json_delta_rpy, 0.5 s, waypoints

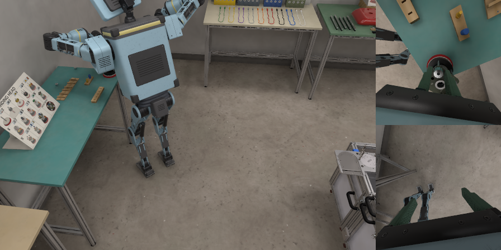R 330 -332 992, -1 1 -100, 0 -100 -1, 110. L 358 150 947, -1 0 -100, 98 17 -1, 29. Base. Camera -1572 639 2107, 61 -38 -70, -55 -84 -2

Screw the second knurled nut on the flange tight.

{"right": {"position": {"x": 0.3, "y": -0.4, "z": -0.4}, "rotation": {"roll": -0.7, "pitch": -0.3, "yaw": 0.0}}, "left": {"position": {"x": 0.4, "y": 0.2, "z": 0.4}, "rotation": {"roll": 0.3, "pitch": -0.3, "yaw": 63.2}}, "base": {"forward": 0.1, "left": -0.4, "turn_left": 0.0}}
